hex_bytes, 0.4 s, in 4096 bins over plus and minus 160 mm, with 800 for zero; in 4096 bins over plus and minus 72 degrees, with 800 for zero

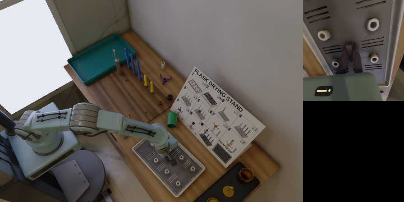R 21 1113 376, 21 95 -24, -74 0 -68, 11. Base. Camera 1145, -4 84 54, 100 5 0

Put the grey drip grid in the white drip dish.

800800800801805802A94800800800
